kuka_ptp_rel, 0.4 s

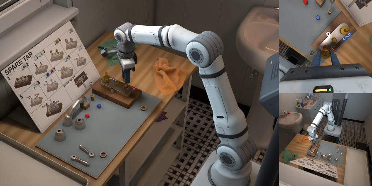R joints 10 23 89 0 68 -60, 602 -94 131, 0 0 -100, 77 -64 0, 31. Torso joints 296. Base. Camera -123 968 1215, 39 -63 -67, -84 -54 1

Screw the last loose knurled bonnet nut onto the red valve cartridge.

PTP_REL {A1 0.00, A2 0.46, A3 0.89, A4 0.00, A5 -1.35, A6 0.00}
GRIP(19.4)
